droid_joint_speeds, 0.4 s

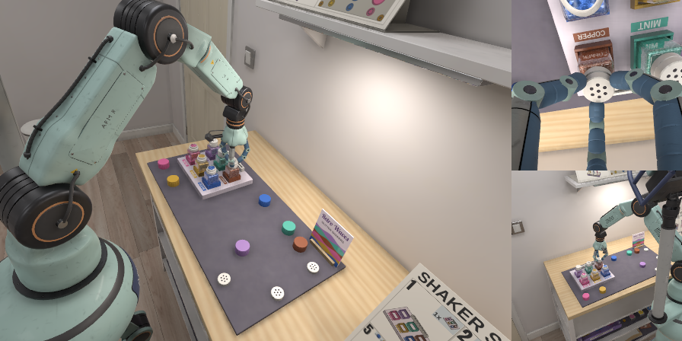R joints -22 35 93 0 45 -29, 511 212 113, 4 5 -100, 63 77 6, 29, tips 0 -20 146, 21 12 146, -20 12 146. Torso joints 315. Base. Camera 89 -485 685, 49 64 -60, 84 -54 10

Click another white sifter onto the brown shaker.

[-0.02, 0.08, -0.11, -0.07, 0.12, 0.07, 0.91, 0.000, 0.012, -0.007, -0.015, -0.009, -0.010, 0.015, -0.008, -0.010, 0.000, 0.000, 0.000, 0.000]
